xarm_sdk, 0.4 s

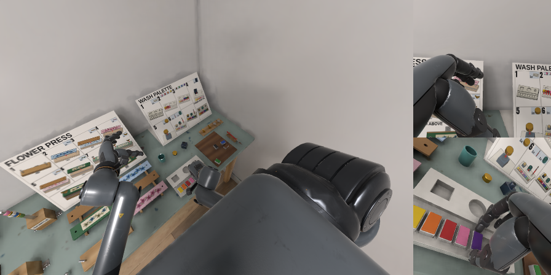R 367 -183 834, 0 -1 -100, 99 -15 0, 16, tips 17 25 123, 26 69 125, 6 45 64, -14 43 56. L 548 -7 1073, 42 -64 -65, -91 -29 -30, 96, tips 17 13 122, 29 -106 123, 6 -107 125, -18 -107 121. Base. Camera 108 -47 1534, 48 -38 -79, -62 -78 0
right.set_servo_cartesian([366.8, -183.2, 833.6, -179.9, 0.4, 81.6])
right.set_gripper_position(138)
right.move_thumb(17.0, 24.9, 123.3)
right.move_index(25.5, 68.8, 124.7)
right.move_middle(5.6, 45.2, 63.9)
right.move_ring(-13.5, 42.7, 56.4)
left.set_servo_cartesian([548.4, -7.4, 1072.9, -154.9, -44.5, -90.5])
left.set_gripper_position(850)
left.move_thumb(16.8, 12.6, 122.0)
left.move_index(29.1, -106.0, 123.5)
left.move_middle(5.6, -106.9, 124.6)
left.move_ring(-18.0, -107.0, 121.0)
base.move(0.0, 0.0, 0.0)

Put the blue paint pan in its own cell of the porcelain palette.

right.set_servo_cartesian([370.8, -197.2, 857.3, -179.9, 0.4, 85.7])
right.set_gripper_position(189)
right.move_thumb(17.0, 20.9, 123.3)
right.move_index(25.6, 72.2, 124.7)
right.move_middle(5.6, 44.7, 68.9)
right.move_ring(-13.5, 41.7, 60.9)
left.set_servo_cartesian([548.2, -7.7, 1073.1, -154.9, -44.5, -90.5])
